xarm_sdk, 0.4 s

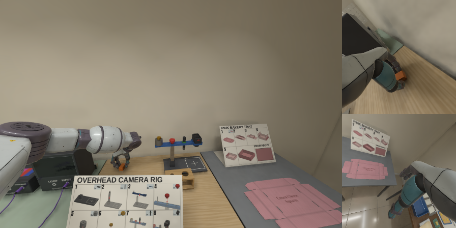R 619 -607 1246, 0 0 -100, 100 0 0, 119, tips 21 -13 152, 30 130 154, 6 130 155. L 701 647 848, 0 0 -100, 31 -95 0, 36, tips 22 -30 153, 30 -86 154, 6 -87 154. Base. Head 25 17. Camera 217 39 1451, 87 40 -30, 42 -91 0
right.set_servo_cartesian([619.4, -606.6, 1245.5, -179.9, 0.0, 90.0])
right.set_gripper_position(850)
right.move_thumb(21.3, -13.5, 151.9)
right.move_index(30.0, 129.6, 153.6)
right.move_middle(5.7, 130.2, 154.5)
left.set_servo_cartesian([700.9, 646.7, 848.5, 179.9, 0.0, 18.3])
left.set_gripper_position(255)
left.move_thumb(21.6, -30.2, 153.1)
left.move_index(30.0, -85.8, 154.2)
left.move_middle(5.6, -86.8, 154.1)
base.move(0.0, 0.0, 0.0)
head.move(24.5, 17.3)

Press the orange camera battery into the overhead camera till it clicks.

right.set_servo_cartesian([618.8, -607.1, 1245.3, -179.9, 0.0, 90.0])
right.move_index(30.0, 129.5, 153.6)
left.set_servo_cartesian([701.1, 646.1, 845.8, 179.9, -0.3, 18.3])
left.set_gripper_position(72)
left.move_thumb(22.5, -44.3, 150.5)
left.move_index(30.0, -75.6, 152.6)
left.move_middle(5.6, -79.7, 153.4)
base.move(0.0, 0.1, 0.0)
